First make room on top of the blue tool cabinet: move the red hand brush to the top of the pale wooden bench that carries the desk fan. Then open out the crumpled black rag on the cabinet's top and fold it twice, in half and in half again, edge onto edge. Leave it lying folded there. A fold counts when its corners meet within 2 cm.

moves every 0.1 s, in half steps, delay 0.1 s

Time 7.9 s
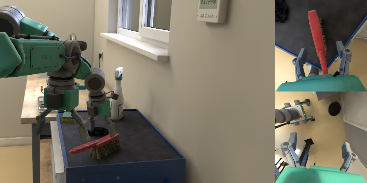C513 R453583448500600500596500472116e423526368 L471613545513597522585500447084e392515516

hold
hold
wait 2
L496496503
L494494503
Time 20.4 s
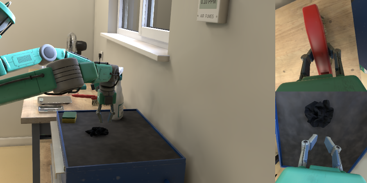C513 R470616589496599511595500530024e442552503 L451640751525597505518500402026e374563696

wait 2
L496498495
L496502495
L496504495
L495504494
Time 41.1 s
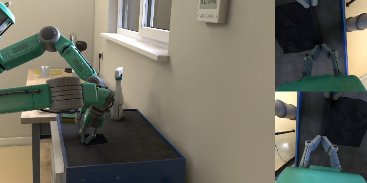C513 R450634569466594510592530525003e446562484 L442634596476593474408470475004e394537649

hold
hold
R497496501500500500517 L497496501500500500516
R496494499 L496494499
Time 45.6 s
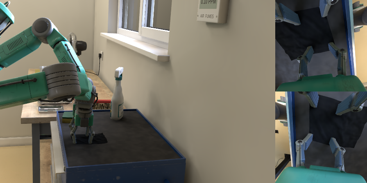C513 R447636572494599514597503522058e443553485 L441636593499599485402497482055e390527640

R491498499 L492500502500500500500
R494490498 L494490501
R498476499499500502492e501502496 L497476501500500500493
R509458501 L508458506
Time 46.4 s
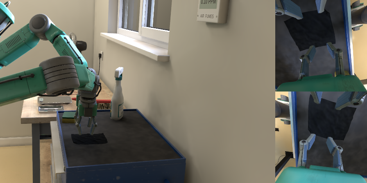C513 R455622572496599511597502522022e441547485 L449622596501599489402498480023e387523641

R555458501493500495492e499498519 L554458524507496497492
R539470500495500497500e499498519 L539470517506498499500
R522480500498500496500e500500514 L524480511
R507488500e502504508 L508490506501500498500
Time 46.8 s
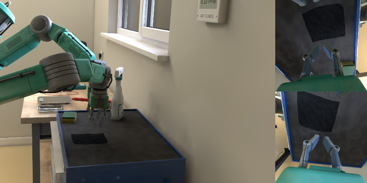C513 R464616572498600507597500523015e441546488 L458615600501600493402499478015e388525639

L499494502501498498500
hold
R497498501
hold
hold
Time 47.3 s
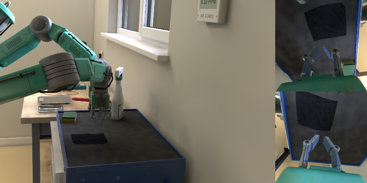C513 R465615572499600507597500522015e441546488 L459615600502600493403500478015e388524639

R499498502 L497498501
hold
hold
hold
R489502502497494501500 L498498503
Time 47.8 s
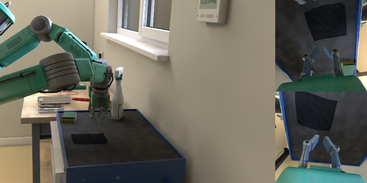C513 R465615572499600507597500522015e441546488 L459615600502600493403500478015e388524639

R479512505497484501495 L499498504
R466524508496470499500 L502500508498498499500
R452534511496458499492 L504500512497496498500
R440544513493448500500e510530524 L505500513496496499500
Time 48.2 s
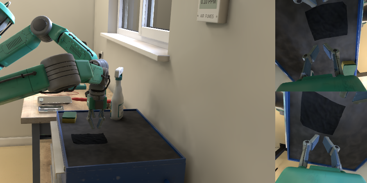C513 R458621574497600504590501543015e441548490 L460616602502600492403500476015e388525640

R438550513492446502500e510532528 L507500515496496499500
R448550513494452501500e507528529 L505502513
R460544509497464501500e506524523 L502500511498498499500
R473534504497478501494e506522516 L501498506
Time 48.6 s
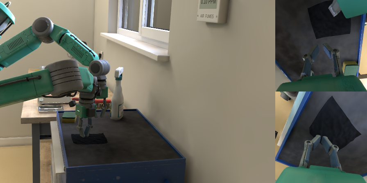C513 R447632576496600498570504572003e443553496 L461616605503599490403500474015e389526642

R486524503497490501500 L499498502500498500500
R494514501500496500500
R497508498500500500509
R496502495
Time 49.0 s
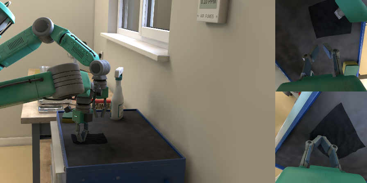C513 R446636576496600497566504575000e443555497 L461617605503599490404500473015e389526642

R493500493500500500521
R491500492
R491500489500500500524
R489502488
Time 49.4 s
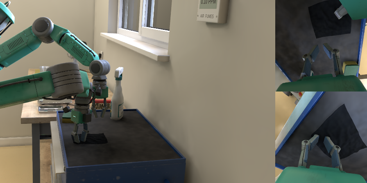C513 R444636575497600497566504575030e443554496 L461616605503599490404500473015e389526642

R489502488500502500509
R490502490
R491500492
R495498494
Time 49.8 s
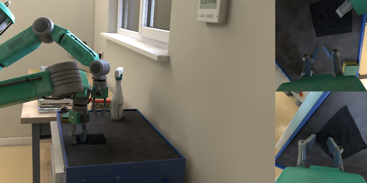C513 R442636573497600498566504575038e443553494 L461616605503599490404500473015e389526642

R496494495
R499480497
R507466500502504501495e499496494 L498498499
R522456503503514502500e500496490 L499500497
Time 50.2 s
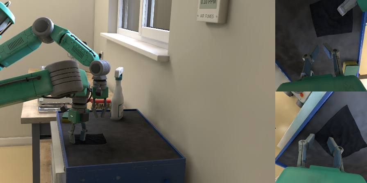C513 R443632573496600498567504574041e443552493 L462617605503599490404500473015e389526642

R540454505504526501485e498494492 L500502493498500499500
R566458509507540500500e499498494 L504506491
R584464512509552501488e501504498 L505508489
R586470513511552502500e503508502 L506508487498500499500
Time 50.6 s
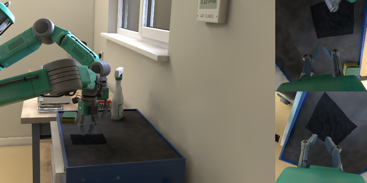C513 R457624574495600504586502552018e443551491 L463618603503599489404500473015e391528641

R575476510509546501497e503508507 L503508488
R553482507507534500500e502508508 L500506493
R530488506504520498500 L499502497
R512492503501510498500 L498498499
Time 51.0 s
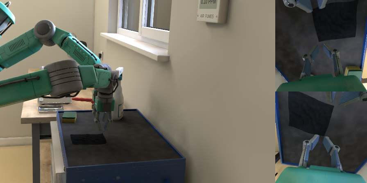C513 R470620576496599511596500528015e443552492 L464620601503599489404500473015e392530640

hold
hold
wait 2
R497506501503500499500 L499506497
R497518501 L500516493498502499500
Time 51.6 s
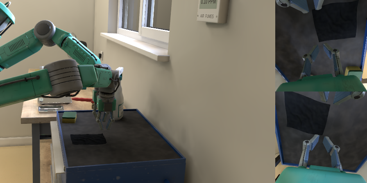C513 R471620576497599511596500526015e443552491 L464620601504599489404500473015e392530640

R499532502 L502530489
R499542502500502500500 L502540489497502501500
R499546502503502499500 L501546491
R497544501e509532501 L502544494500502500500
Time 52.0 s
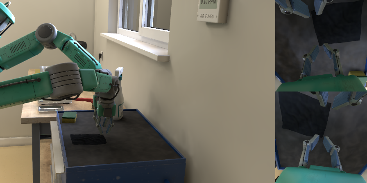C513 R471628577497599512597500525015e444555492 L465628599503599487403500475015e395535639

R496534499e508530503 L501532496
R497520501 L497520498
R497510501 L496510499
R497504501500502500485 L496506502498500499485
